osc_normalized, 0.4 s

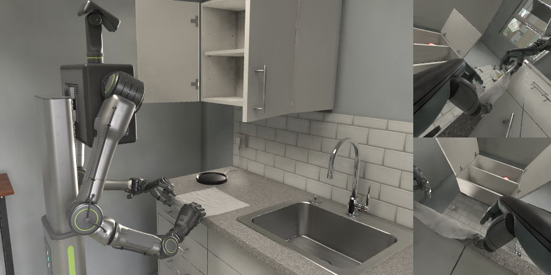R 378 -234 925, 87 36 -34, 31 12 94, 23, tips 18 26 148, 18 83 150, 7 52 88, -12 48 78, -25 47 71. L 383 9 917, 41 -75 -52, -9 54 -84, 36, tips 18 -19 148, 18 -92 149, 7 -52 89, -12 -48 79, -25 -46 71. Camera -366 -1329 1530, 57 80 -20, 81 -58 0

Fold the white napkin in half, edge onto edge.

[0.000, 0.000, 0.000, 0.000, 0.000, 0.000, 0.79, 0.001, 0.035, 0.000, 0.001, -0.044, 0.001, 0.000, 0.000, 0.000, 0.000, 0.000, 0.000, 0.000, 0.000, 0.000, -0.010, 0.002, 0.103, 0.000, 0.000, 0.000, 0.37, 0.000, 0.000, 0.000, 0.000, 0.000, 0.000, 0.000, 0.000, 0.000, 0.000, 0.000, 0.000, 0.000, 0.000, 0.000]
